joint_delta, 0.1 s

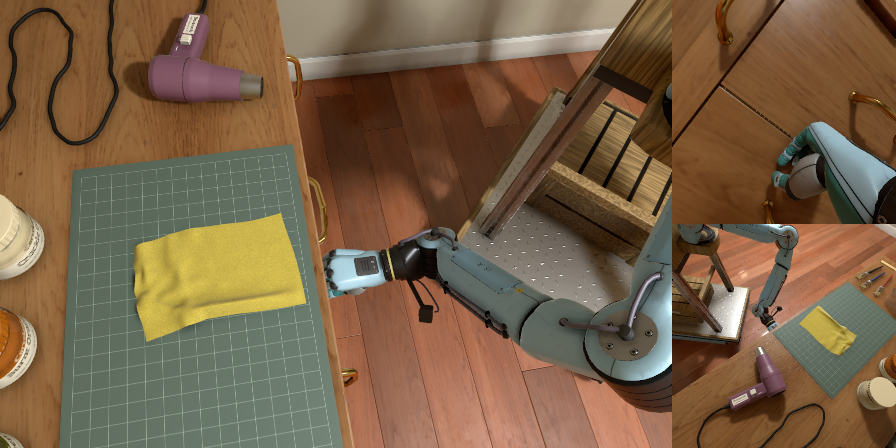R joints -7 96 -41 111 31 -68 50, 737 -430 514, 45 -45 -77, 55 -55 64, 3, tips 15 33 124, 16 57 125, 6 44 75, -10 40 66, -21 39 60. Torso joints 481. Camera 973 -278 1425, -37 -21 -90, -57 82 5

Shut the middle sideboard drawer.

R488495510530508482506529t500489500i496539498m501501500r500500500l500500500
